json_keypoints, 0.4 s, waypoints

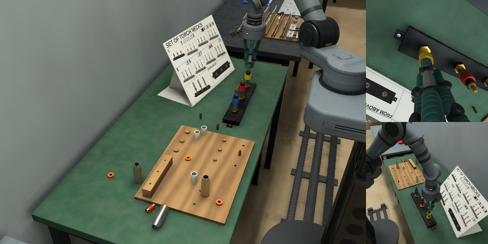R 430 -346 138, 0 0 -100, -95 32 0, 15. Base. Camera 165 1161 892, 29 -76 -58, -93 -36 0
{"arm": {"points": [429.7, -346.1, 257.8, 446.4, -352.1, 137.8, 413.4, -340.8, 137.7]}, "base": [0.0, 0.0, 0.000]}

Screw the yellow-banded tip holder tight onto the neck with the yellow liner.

{"arm": {"points": [429.8, -346.3, 257.7, 432.5, -356.2, 137.7, 426.6, -336.9, 137.7]}}
